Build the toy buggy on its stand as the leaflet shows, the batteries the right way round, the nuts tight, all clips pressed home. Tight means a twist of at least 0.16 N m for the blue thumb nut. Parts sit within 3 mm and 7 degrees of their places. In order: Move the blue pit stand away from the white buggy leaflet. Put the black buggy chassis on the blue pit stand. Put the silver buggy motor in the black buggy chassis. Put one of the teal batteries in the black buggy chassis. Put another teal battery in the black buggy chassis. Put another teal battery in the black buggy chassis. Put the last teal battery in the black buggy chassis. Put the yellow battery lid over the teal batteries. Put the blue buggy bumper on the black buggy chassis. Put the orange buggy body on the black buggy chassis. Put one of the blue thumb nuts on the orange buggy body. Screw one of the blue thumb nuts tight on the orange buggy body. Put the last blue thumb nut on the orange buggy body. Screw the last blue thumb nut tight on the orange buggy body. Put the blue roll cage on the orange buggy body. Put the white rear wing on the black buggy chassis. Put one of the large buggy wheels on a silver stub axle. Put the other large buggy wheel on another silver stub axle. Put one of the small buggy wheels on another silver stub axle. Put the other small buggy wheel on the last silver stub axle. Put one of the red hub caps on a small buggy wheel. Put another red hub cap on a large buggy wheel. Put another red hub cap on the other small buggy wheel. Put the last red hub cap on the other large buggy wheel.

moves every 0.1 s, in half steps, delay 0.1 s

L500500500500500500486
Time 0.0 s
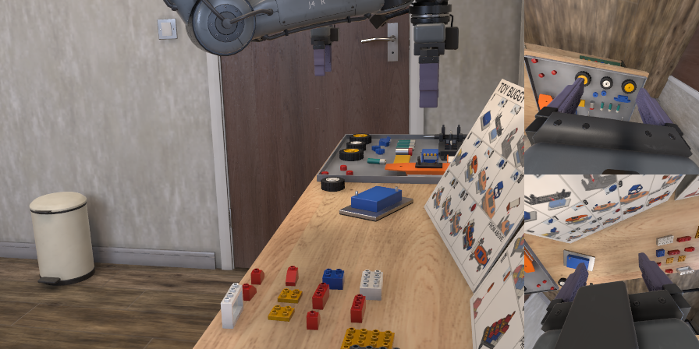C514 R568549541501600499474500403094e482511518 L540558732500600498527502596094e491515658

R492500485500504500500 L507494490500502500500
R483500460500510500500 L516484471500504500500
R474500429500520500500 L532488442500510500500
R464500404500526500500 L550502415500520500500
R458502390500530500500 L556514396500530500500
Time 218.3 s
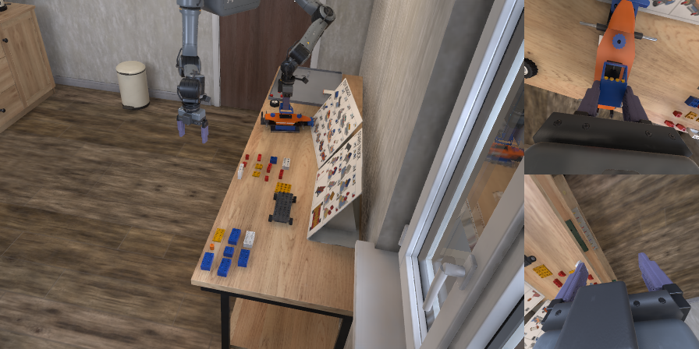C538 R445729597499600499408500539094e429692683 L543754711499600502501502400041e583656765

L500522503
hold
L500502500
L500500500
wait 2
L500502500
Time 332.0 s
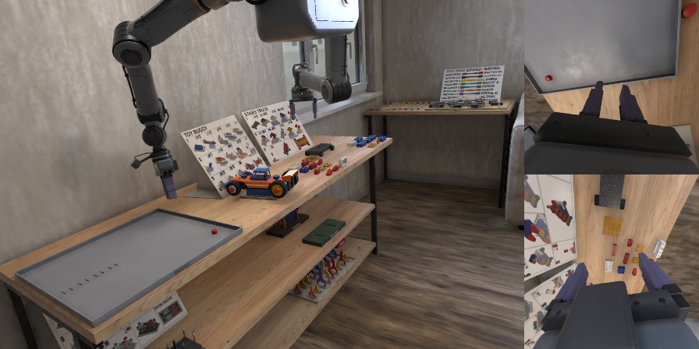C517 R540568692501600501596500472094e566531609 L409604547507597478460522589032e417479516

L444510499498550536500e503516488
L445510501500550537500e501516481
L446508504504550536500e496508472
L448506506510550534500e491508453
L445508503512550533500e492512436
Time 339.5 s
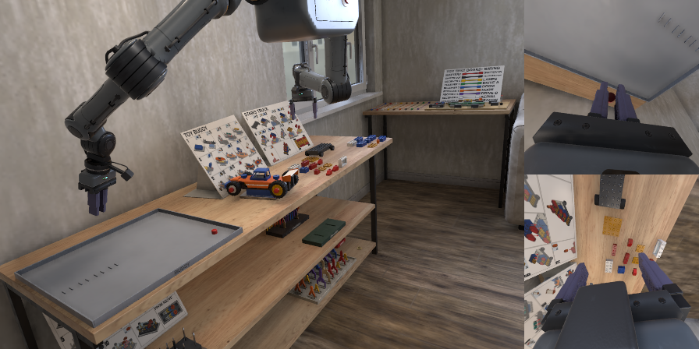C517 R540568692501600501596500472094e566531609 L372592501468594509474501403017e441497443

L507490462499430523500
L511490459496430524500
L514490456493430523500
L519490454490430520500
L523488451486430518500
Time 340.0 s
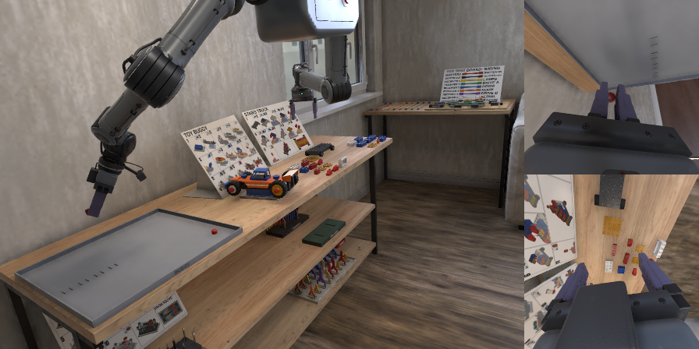C517 R540568692501600501596500472094e566531609 L374589488451584475547502412017e453505441

L529490451482432516500
L533490451481436514500
L528490458485446511500
L519494469489462506500
L510498482493480501500
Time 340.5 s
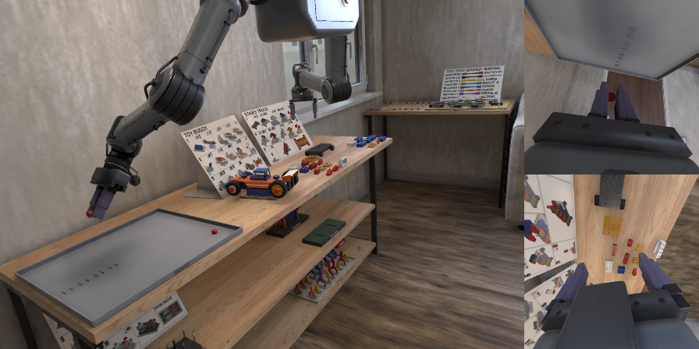C517 R540568692501600501596500472094e566531609 L381586476465573441586501450017e457512447

L504498495497492501500
hold
hold
hold
B500499500
B500494500
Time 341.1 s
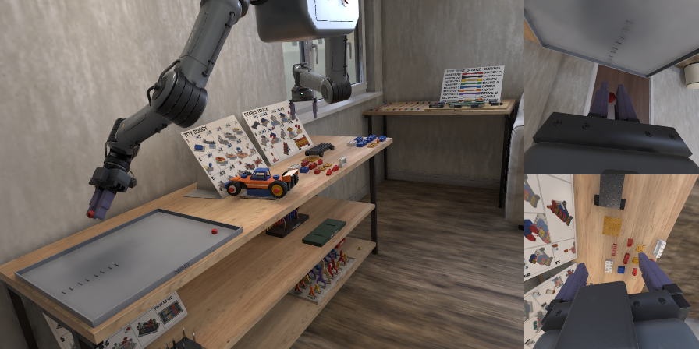C517 R540568692501600501596500472094e566531609 L382586473470570436591501458017e458514449

B500488500
B500481500
B500475500
B500469501
B500464501
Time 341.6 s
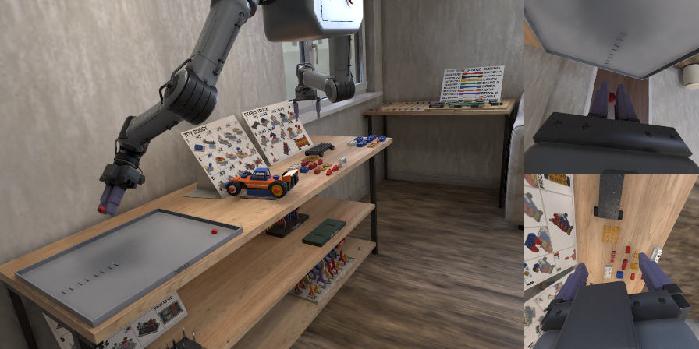C517 R546568700501600501596500472094e571531615 L388586481470570436591501458017e463514456

B499459501
B499454500
B500449500
B500444501
B500441501
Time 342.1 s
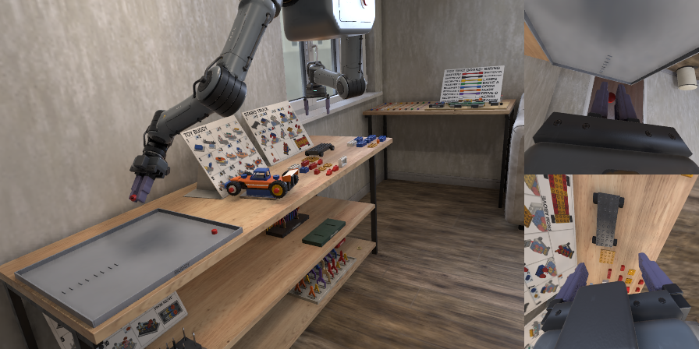C517 R562568723501600501596500473094e589531640 L405586504470570436591501458017e481514480

B500438501
B499435501
B499433501
L502502501 B500431501
B500430501
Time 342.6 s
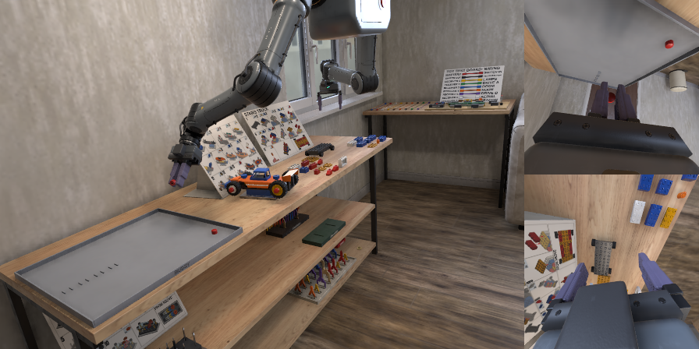C517 R584568753501600501596500473094e611531669 L427586533470570436591501459017e503514509

B500429501
B499429501
B499430501
B500432501
B500433501
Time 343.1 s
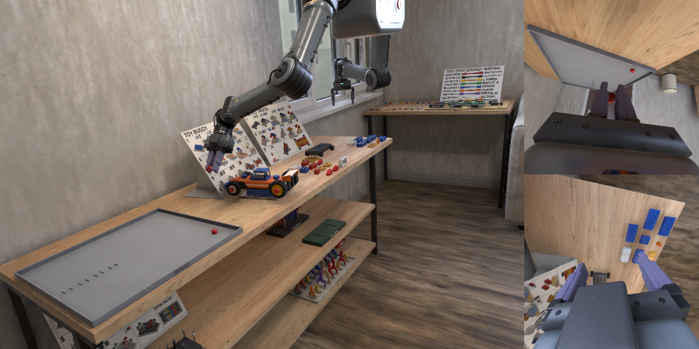C517 R607568785501600501596500473094e634531701 L451586564470570436591501459017e527514541

B500435501
B499438501
B499441500
B500445500
B500449501
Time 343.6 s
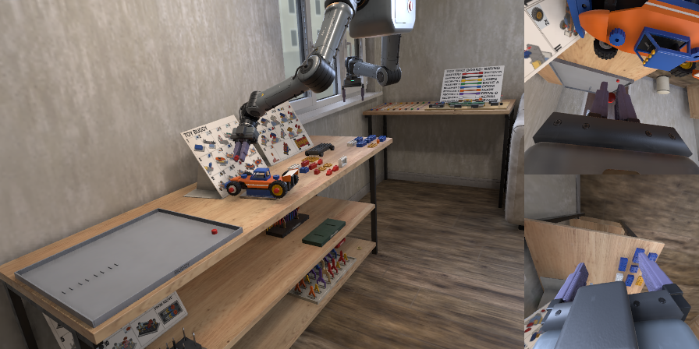C517 R625568810501600501596500474094e650531724 L469586589470570435591501459017e544514563

B500454501
B500459501
B500464500
B499469500
B499475500
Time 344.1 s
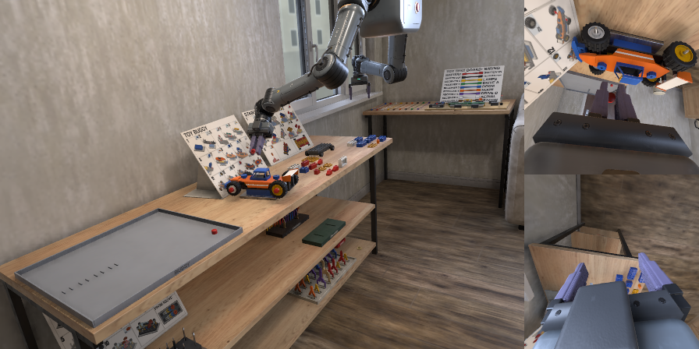C517 R638568830501600501597500474094e664531745 L483586609471570435591501459017e558514584

B500481501
B500488500
B500494500
hold
hold
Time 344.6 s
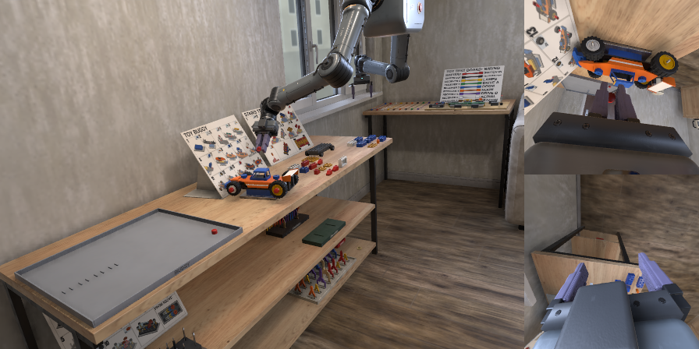C517 R642568836501600501597500474094e670531752 L488586614471570435591501460017e564514591

hold
hold
L500504500
L501528498
L500554500
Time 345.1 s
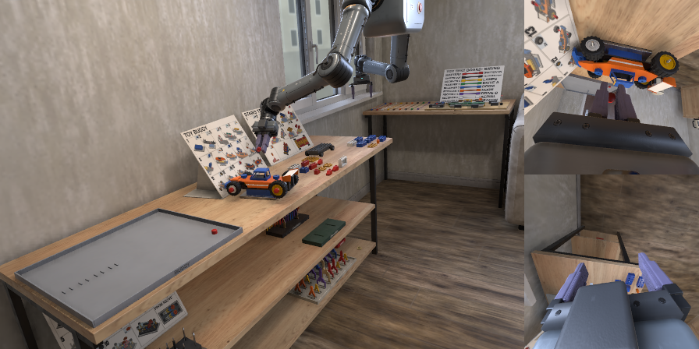C517 R642568835501600501597500474094e670531752 L488587614471570435591501460017e564514591

L492570510
L478574521
L461566536
L450556542502502501500
L460544533
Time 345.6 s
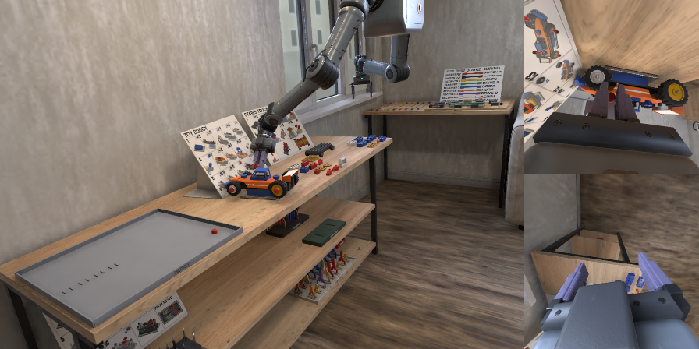C517 R642568836501600501597500474094e670531752 L480607621471570435591501460017e552515608

L482532518500502500500
L495518507
hold
hold
hold
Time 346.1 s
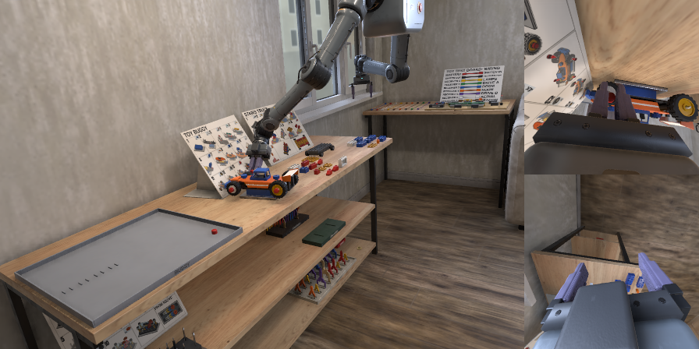C517 R642568835501600501597500474094e670531752 L477611623470570435591501459017e550516614

hold
L498512499
L495520496
L494516493500498500500
L495508491
L496504494
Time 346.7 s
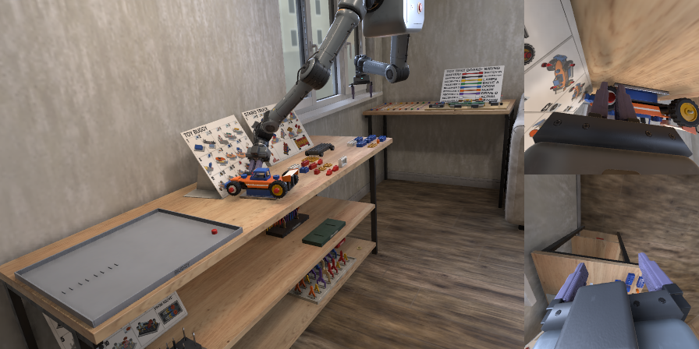C517 R642568836501600501597500474094e670531752 L476615622471570435591501460017e549516618

hold
hold
hold
hold
L500500496
L499500493502500501500
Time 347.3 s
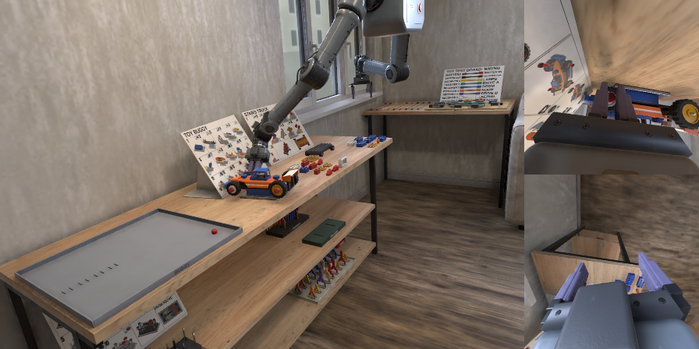C517 R642568835501600501597500474094e670531752 L476615621471570435591501460017e548516618

L497500492
L495500491
L495500491
L496500490
L498500490
